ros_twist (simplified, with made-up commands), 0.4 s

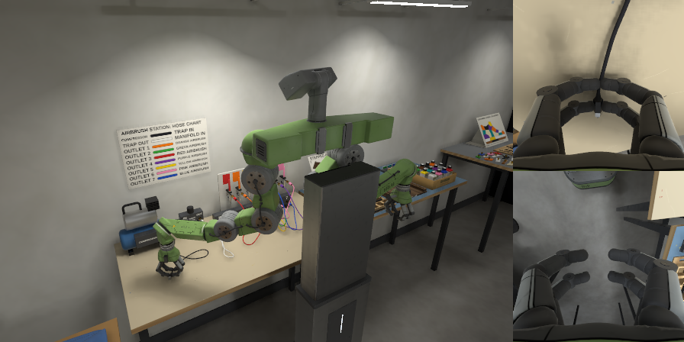R 17 -511 195, 0 0 -100, 100 -8 0, 25, tips 18 -21 131, 18 21 130, -18 21 131, -18 -21 131. L 393 502 13, 0 0 -100, -49 -87 0, 0, tips 19 8 130, 18 -5 130, -18 -13 129, -18 12 129. Base. Camera -776 668 982, 81 -43 -39, -48 -88 -3

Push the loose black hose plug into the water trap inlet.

right_twist: {linear: {x: -0.001, y: -0.001, z: 0.000}, angular: {x: 0.00, y: 0.00, z: 0.00}}
right_gripper: {position: 0.025}
right_thumb: {thumb_x: 0.000, thumb_y: 0.000, thumb_z: 0.000}
right_index: {index_x: 0.000, index_y: 0.000, index_z: 0.000}
right_middle: {middle_x: 0.000, middle_y: 0.000, middle_z: 0.000}
right_ring: {ring_x: 0.000, ring_y: 0.000, ring_z: 0.000}
left_twist: {linear: {x: -0.002, y: 0.001, z: 0.027}, angular: {x: 0.00, y: 0.00, z: 0.00}}
left_gripper: {position: 0.000}
left_thumb: {thumb_x: -0.002, thumb_y: -0.004, thumb_z: -0.004}
left_index: {index_x: 0.000, index_y: 0.004, index_z: -0.004}
left_middle: {middle_x: 0.000, middle_y: 0.005, middle_z: -0.003}
left_ring: {ring_x: 0.000, ring_y: -0.002, ring_z: -0.003}
cmd_vel: {linear: {x: 0.000, y: 0.000}, angular: {z: 0.000}}
